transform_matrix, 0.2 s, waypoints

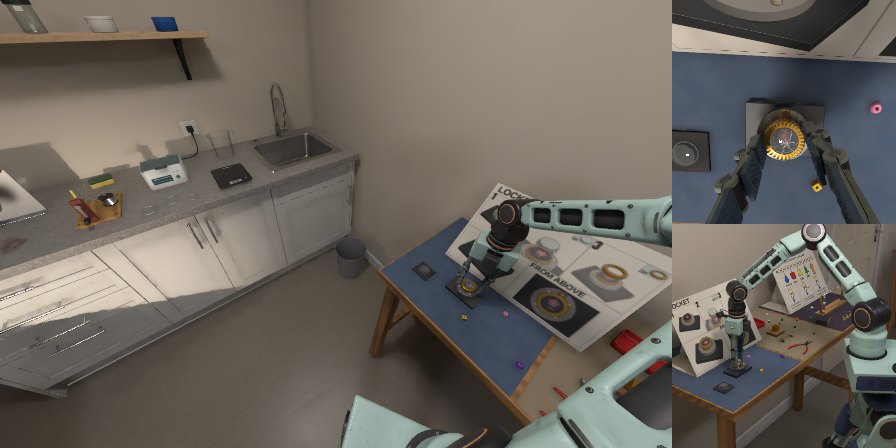R 517 -87 60, 1 0 -100, -27 -96 0, 44. Base. Camera -2 165 666, 69 27 -67, 36 -93 0
matrix: 0.962 -0.275 0.005 0.517 -0.275 -0.962 -0.001 -0.087 0.005 0.000 -1.000 0.060; gripper: 0.044
base: 0.000 0.000 0.000

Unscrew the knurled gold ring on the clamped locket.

matrix: 0.995 -0.103 -0.002 0.518 -0.103 -0.995 -0.005 -0.088 -0.002 0.005 -1.000 0.059; gripper: 0.035
